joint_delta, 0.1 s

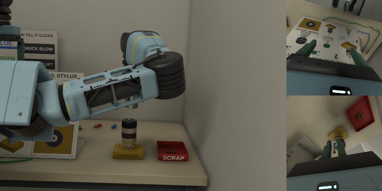R joints -2 106 46 101 106 -102 -134, 428 -476 1068, 0 0 -100, -39 -92 0, 19. L joints 154 2 -80 84 -54 102 -90, 360 -65 1196, 0 0 -100, 0 100 0, 110. Torso joints 389. Base. Camera -581 -514 1289, 98 0 -18, 1 -100 4

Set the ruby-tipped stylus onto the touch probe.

R539435505573487451315481 L500500500499499500499500 B500500500
